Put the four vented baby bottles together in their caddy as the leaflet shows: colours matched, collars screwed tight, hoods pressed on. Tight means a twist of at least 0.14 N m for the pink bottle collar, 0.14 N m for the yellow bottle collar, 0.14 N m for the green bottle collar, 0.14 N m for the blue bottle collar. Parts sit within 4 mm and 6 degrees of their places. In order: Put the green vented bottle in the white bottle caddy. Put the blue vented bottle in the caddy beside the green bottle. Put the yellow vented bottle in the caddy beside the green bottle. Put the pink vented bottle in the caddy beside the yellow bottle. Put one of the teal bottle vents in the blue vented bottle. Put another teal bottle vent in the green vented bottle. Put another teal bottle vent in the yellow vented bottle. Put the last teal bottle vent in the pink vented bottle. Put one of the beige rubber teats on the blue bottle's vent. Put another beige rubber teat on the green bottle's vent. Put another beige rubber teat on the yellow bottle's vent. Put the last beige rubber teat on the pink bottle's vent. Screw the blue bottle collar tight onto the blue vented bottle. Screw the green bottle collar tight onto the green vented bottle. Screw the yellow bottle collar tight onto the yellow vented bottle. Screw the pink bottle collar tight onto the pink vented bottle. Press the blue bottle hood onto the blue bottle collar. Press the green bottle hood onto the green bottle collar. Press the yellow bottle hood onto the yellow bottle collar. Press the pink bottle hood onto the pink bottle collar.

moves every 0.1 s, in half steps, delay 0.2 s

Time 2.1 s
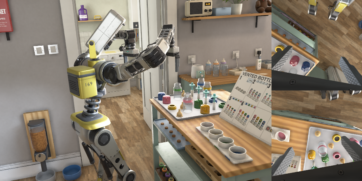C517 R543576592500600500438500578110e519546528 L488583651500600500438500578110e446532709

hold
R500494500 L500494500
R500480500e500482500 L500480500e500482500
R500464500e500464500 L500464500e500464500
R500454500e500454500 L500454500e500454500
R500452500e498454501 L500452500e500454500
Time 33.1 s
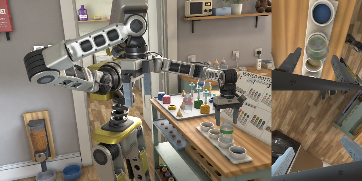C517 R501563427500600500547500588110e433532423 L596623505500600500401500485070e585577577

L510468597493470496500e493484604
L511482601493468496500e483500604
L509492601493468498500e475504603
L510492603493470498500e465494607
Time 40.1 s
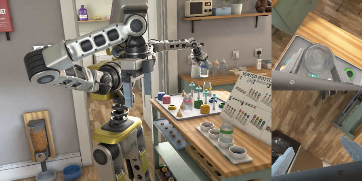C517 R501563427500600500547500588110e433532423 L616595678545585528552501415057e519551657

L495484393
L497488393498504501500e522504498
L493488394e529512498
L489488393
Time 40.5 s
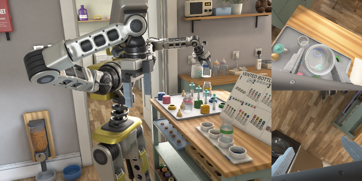C517 R501563427500600500547500588110e433532423 L615590656546585527551500414057e519549657

L489488393500502500500
L490490391
L492490388499502502500
L494494388499504502500
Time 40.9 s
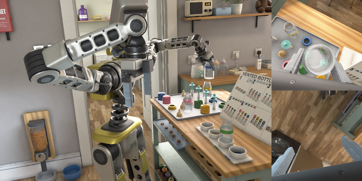C517 R501562427500600500547500588110e433532423 L613587633547584526549500413057e526551656

L495498391
L493500394500502500500
L491500394500502500500
L491500394
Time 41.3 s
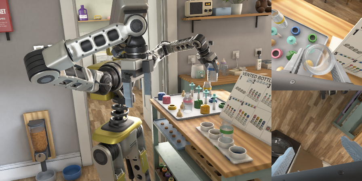C517 R501563427500600500547500588110e433532423 L611586609546585525547500412057e544556651

L492500405500502500500e582520436
L494500419e560488446
Re500500500 L496496424500502500500e546470450
L498498411e553464436
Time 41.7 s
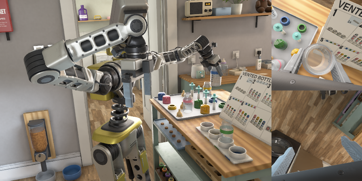C517 R501563427500600500547500588110e433532423 L609586586547585525546500411057e564564638

L502496396498502501500e557464420
L501494390498504501500e553464406
L497494391e543462409
L492494388500504500500e534450405
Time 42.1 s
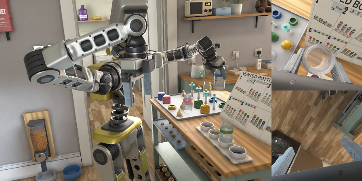C517 R501562427500600500547500588110e433532423 L609585567547585524546500411057e575557623

L487494387e524442398
L487494387e511436397
L489494387498502501500e499434399
L490494391498504501500e489436399
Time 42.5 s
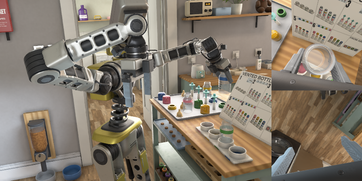C517 R501562427500600500547500588110e433532423 L607584543547585524544501410057e583547602

L488496397e479442402
L492506396499504498500e477460401
L495516393e480490398
L496534395498504501500e483516403
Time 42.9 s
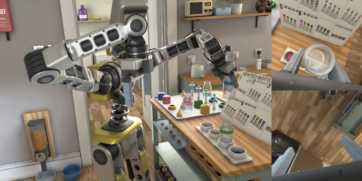C517 R501563427500600500547500588110e433532423 L605583520547585523542501409057e581533579

L496550402498504501500
L498562418
L498570432
L498578449
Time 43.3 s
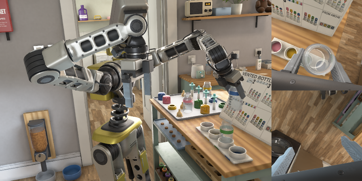C517 R501563427500600500547500588110e433532423 L604589497548585522541500409057e577535557

L499584461
L499586475
L498584486
L496576493
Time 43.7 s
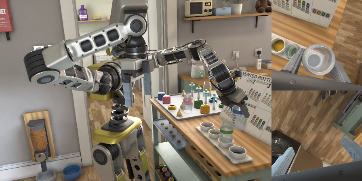C517 R501563427500600500547500588110e433532423 L603605485548585522540500409057e574545544

L495564495e500544492
L497538497
L500514500
hold
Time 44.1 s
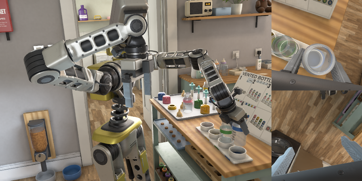C517 R501563427500600500547500588110e433532423 L603621483549585521540500408057e573555541

hold
L500520500
L500540500
L500542500500502500500
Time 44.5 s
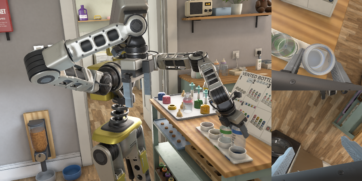C517 R501563427500600500547500588110e433532423 L603623483548585521540500408057e573557541

L501532502
L501528504
L501520504
L501510504
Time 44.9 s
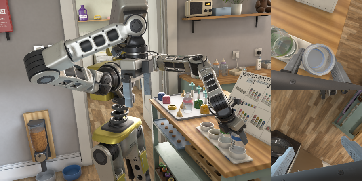C517 R501563427500600500547500588110e433532423 L602630483549585521539500408057e573561540

hold
hold
L503504503502498499514
L503504503502498499513
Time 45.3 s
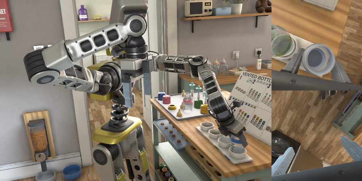C517 R501563427500600500547500588110e433532423 L602633483549585520539500408057e573562540

L501502502500500500500
hold
L499494498
L500468500
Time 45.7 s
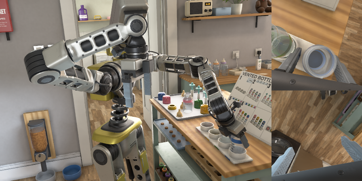C517 R501563427500600500547500588110e433532423 L603634484549585521540500408070e573563540

L501438502
L499412504
L499398511
L503402534501500502500
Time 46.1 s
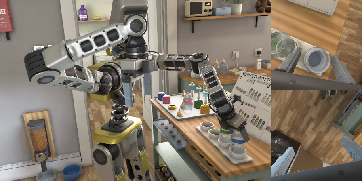C517 R501563427500600500547500588110e433532423 L603627484549585521540500408070e574559541

L507420562499502504506
L510454589499502504500
L510486603500502506500
L511504607500502506500
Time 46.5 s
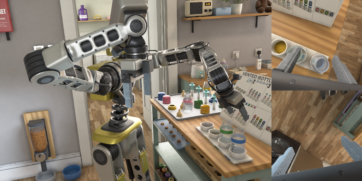C517 R501563427500600500547500588110e433532423 L603606493548586519538500408076e577546551

L513508606498502507500
L512510609e513494613
L507510614500502506500e503496615
L506506612500502506500e495504616
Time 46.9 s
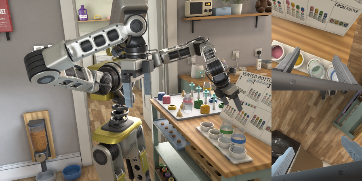C517 R501563427500600500547500588110e433532423 L606606516544588517537500407076e584543574

L510506611498502507500e485510616
L512508611e476514615
L512510611499502504500e466518611
L512508609500502506500
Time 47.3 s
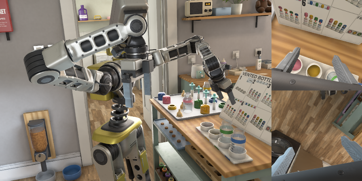C517 R501563427500600500547500588110e433532423 L608607540541590515535500406076e583544600

L512504609500502506500
L510506609500502506500
L508508610497502505500
L508506612497502505500
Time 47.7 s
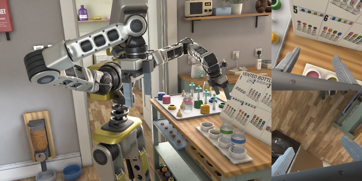C517 R501563427500600500547500588110e433532423 L610609561538591514534500406076e574549624

L509504614500502506500
L511502613500502506500
L510504611499502504500
L512506609499502504500
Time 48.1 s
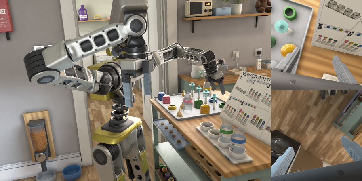C517 R501563427500600500547500588110e433532423 L612610589534593511532500405076e558558642

L513510608500502506500
L510512609500502506500e448532521
L506512610499502504500e452534515
L505510609499504504500e460530511
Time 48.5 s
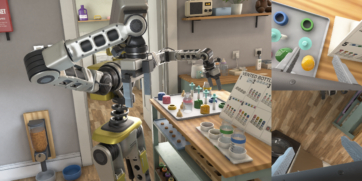C517 R501563427500600500547500588110e433532423 L615612612530595509530500405076e543566651

L505510609499504504500
L509506607499502504500
L512502609502502506500
L512502609502502506500
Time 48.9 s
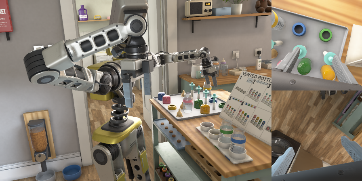C517 R501563427500600500547500588110e433532423 L616614636527596507528499404076e534572654

L511502607499502504500e510500497
L513504608499502504500e521496494
L513508606499502504500e529488492
L511504590501502504500
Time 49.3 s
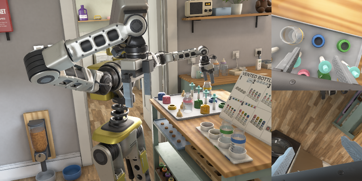C517 R501563427500600500547500588110e433532423 L618614660523597506526500404076e534571654

L507500569501502504500
L504498538
hold
hold
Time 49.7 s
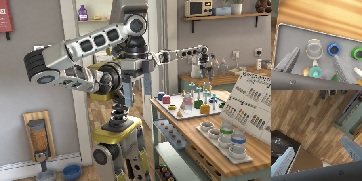C517 R501563427500600500547500588110e433532423 L620615677520598505525500403076e540568652

L500500500
L500506500
L500532500
L502560499
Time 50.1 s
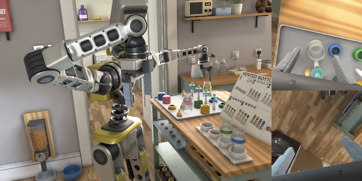C517 R501563427500600500547500588110e433532423 L620615678520598505525500403076e541567652

L500574500
L500574500
L500558500
L499536498
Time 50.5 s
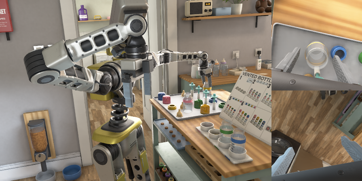C517 R501563427500600500547500588110e433532423 L620628678519598505525500403076e541568652

L499516498
hold
L500500500
L500500500500500500460
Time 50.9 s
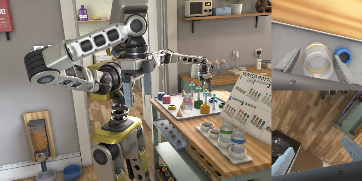C517 R501563427500600500547500588110e433532423 L620635678520598505525500403076e542567652

L500500500500500500460
L500500500500500500460
L500500500500500500490
L500496500500500500490
L502472499500500500490
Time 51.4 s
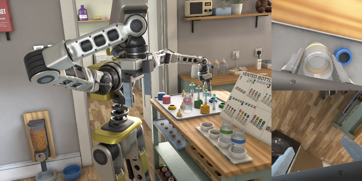C517 R501563427500600500547500588110e433532423 L620635678520598505525500403057e542567652

L502442499
L499416498
L497402497
L495400481500502500500e492504502
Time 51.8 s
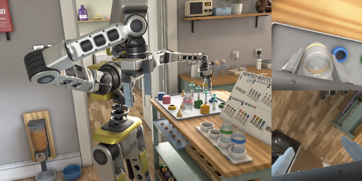C517 R501563427500600500547500588110e433532423 L621629678520598505525500403057e541567652

L491410461500506500500e495506504
L490434441500516500500e488510503
L485460425501528502500
L485480409499534502500
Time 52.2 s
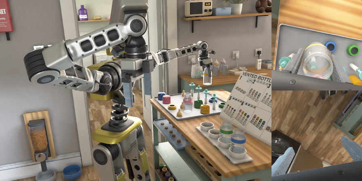C517 R501563427500600500547500588110e433532423 L619608673521598505523500403057e539568653

L483494395498536501500
L480498389498536501500
L475498389498536501500e492508502
L478500390498534501500e498506501
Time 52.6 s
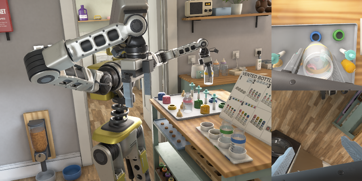C517 R501563427500600500547500588110e433532423 L616603652521598500497501400057e536570654

L482504391498534501500e506500498
L484506390499536502500e513494496
L484506388498536501500e519488495
L481504387498534501500e523486494
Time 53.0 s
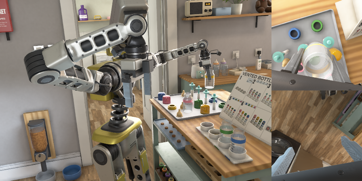C517 R501563427500600500547500588110e433532423 L611602632520598496476501403057e534571654

L479504386500534500500e532486489
L479502387500534500500
L477504388498534501500
L478508390498534501500
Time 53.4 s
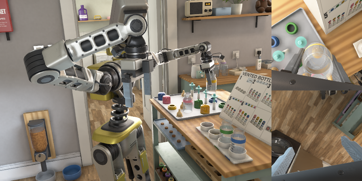C517 R501562427500600500547500588110e433532423 L607603605518598490449501414057e540568653

L476512392498534501500
L477512394498534501500
L479514396500534500500
L483514395500534500500
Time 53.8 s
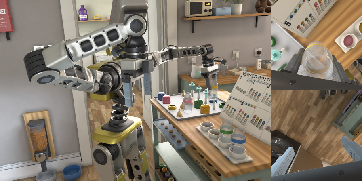C517 R501563427500600500547500588110e433532423 L602605581515598486429500430057e550562648

L485516394498534501500e564464441
L484518397498534501500
L484520399500532500500
L482526399500532500500
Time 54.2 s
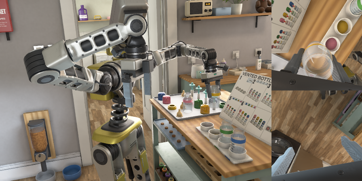C517 R501563427500600500547500588110e433532423 L598609559510598483413500450057e564554637

L482528399498534501500
L479530402498534501500e545488415
L479534410498532499500
L487540439498520499500
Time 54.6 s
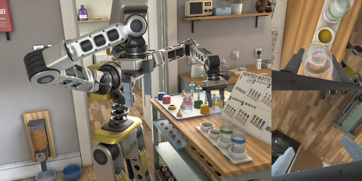C517 R501563427500600500547500588110e433532423 L594615537505598481404500473057e577550620

L494544471
L500528492
L501510498
hold
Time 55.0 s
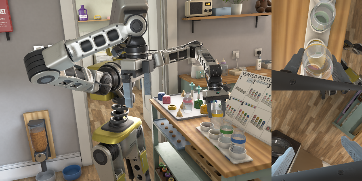C517 R501563427500600500547500588110e433532423 L591623526503598480401500485057e582551607

L500500500500502500500
hold
hold
L501520502
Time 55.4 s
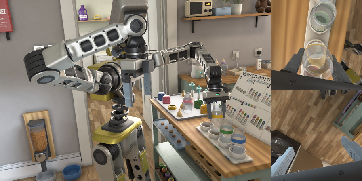C517 R501563427500600500547500588110e433532423 L591624525503598479401500486057e583552606

L501538504
L501540504
L501530502
L502524501
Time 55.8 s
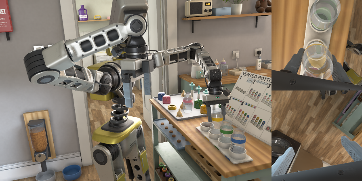C517 R501563427500600500547500588110e433532423 L591628526503598479401500486057e583554606

L501518502
L501510502
hold
L502502501
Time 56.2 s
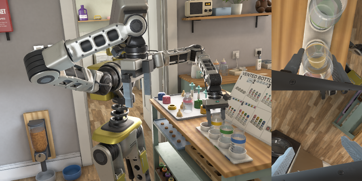C517 R501563427500600500547500588110e433532423 L591633526502598479401499486057e583556606

hold
L502502501502500499515
L502502501502500499513
hold
hold
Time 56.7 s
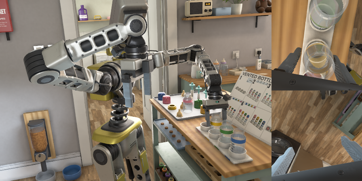C517 R501563427500600500547500588110e433532423 L591634526503598480401500486072e583557605

L498494499
L498468499
L496438499
L496414507e489460520
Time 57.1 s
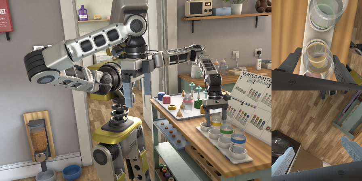C517 R501563427500600500547500588110e433532423 L591633526503598480401500486070e584556605

L495404520e482458534
L488424553504500501500e474472555
L480452584506500500506
L477472604506500500500
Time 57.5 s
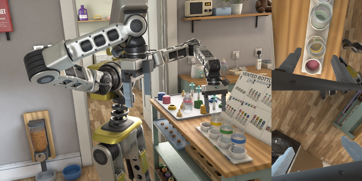C517 R501563427500600500547500588110e433532423 L590614529503598480401500486070e581549610

L477482610509500502500
L477492610509500502500
L478502608509500502500
L480510607509500502500
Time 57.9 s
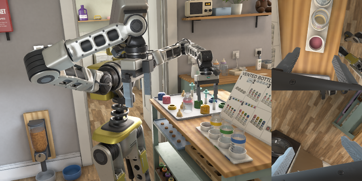C517 R501563427500600500547500588110e433532423 L585608551503599485401501486076e571550628

L482514607509500502500
L480516609509500502500
L477516612509500502500
L480516614509500502500e400558542
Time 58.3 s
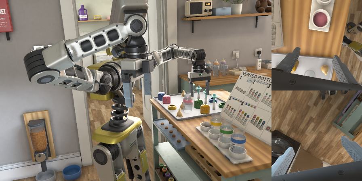C517 R501563427500600500547500588110e433532423 L581610574502599490401501486076e555559645

L482516613509500502500e402558529
L480516609509500502500e404548520
L480516607509498502500e407520516
L482514592509498502500e421490514
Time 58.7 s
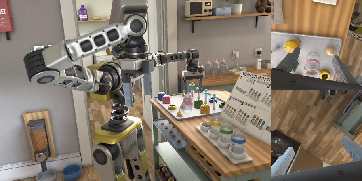C517 R501563427500600500547500588110e433532423 L577613598501600495401501486076e533571654

L486510570507500502500e444486507
L494506539e473494501
Le492498500
hold
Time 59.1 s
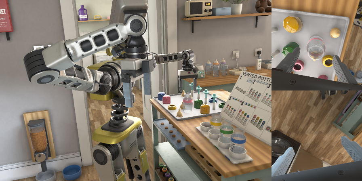C517 R501562427500600500547500588110e433532423 L573615615500600499401500486076e516573657

hold
L498530501
L496562501
L496578501
